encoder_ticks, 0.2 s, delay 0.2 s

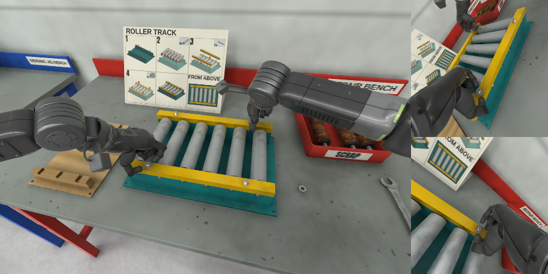R joints 102 16 -92 79 58 -75 69, 635 -20 70, 0 -1 -100, 100 -2 0, 18, tips 17 24 107, 17 70 108, 6 43 74, -10 40 66, -22 39 60. L joints 123 76 -114 130 82 -51 19, 420 238 68, -1 0 -100, -80 60 1, 17, tips 17 -24 107, 17 -70 108, 7 -44 74, -10 -41 65, -21 -39 59. Torso joints 189. Base. Camera 156 20 467, 69 16 -70, 20 -98 -3
3203,2230,1004,2949,2713,1199,2831,18,17,24,107,17,70,108,6,43,74,-10,40,66,-22,39,60,3445,2916,752,3524,2986,1469,2269,17,17,-24,107,17,-70,108,7,-44,74,-10,-41,65,-21,-39,59,189,0,0,2048

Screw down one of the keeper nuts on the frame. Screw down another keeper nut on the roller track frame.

3166,2296,1060,2907,2924,1392,2275,18,17,24,107,17,69,108,6,44,74,-10,40,66,-21,39,60,3453,2830,744,3627,2713,1237,2927,17,18,-24,107,17,-70,108,7,-44,74,-10,-41,65,-21,-39,59,189,0,0,2048
